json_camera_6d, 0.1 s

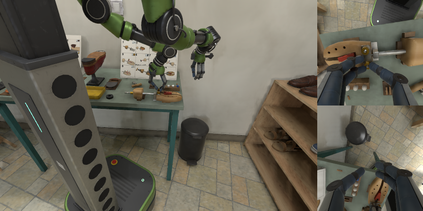R 222 -177 894, -1 83 55, 28 54 -80, 23, tips 0 -21 146, 12 19 146, -12 19 146. L -5 -103 880, 5 84 54, -96 -11 26, 7, tips 0 6 141, 12 -22 147, -12 -15 145. Base. Camera 1265, 2 -83 -56
{"right": {"position": [0.222, -0.177, 0.894], "rotation": [0.960, -0.145, 0.240, 0.280, 0.536, -0.797], "gripper": 0.023, "thumb": [0.000, -0.021, 0.146], "index": [0.012, 0.019, 0.146], "middle": [-0.012, 0.019, 0.146]}, "left": {"position": [-0.005, -0.103, 0.880], "rotation": [-0.281, 0.531, -0.800, -0.959, -0.114, 0.261], "gripper": 0.007, "thumb": [0.000, 0.006, 0.141], "index": [0.012, -0.022, 0.147], "middle": [-0.012, -0.015, 0.145]}, "base": [0.000, 0.000, 0.000]}

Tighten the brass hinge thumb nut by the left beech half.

{"right": {"position": [0.222, -0.176, 0.894], "rotation": [0.960, -0.144, 0.240, 0.280, 0.536, -0.797], "gripper": 0.023, "thumb": [0.000, -0.020, 0.145], "index": [0.012, 0.019, 0.146], "middle": [-0.012, 0.019, 0.146]}, "left": {"position": [-0.003, -0.100, 0.881], "rotation": [-0.283, 0.530, -0.800, -0.958, -0.112, 0.265], "gripper": 0.006, "thumb": [0.000, 0.007, 0.141], "index": [0.012, -0.023, 0.147], "middle": [-0.012, -0.016, 0.145]}, "base": [0.000, 0.000, 0.000]}
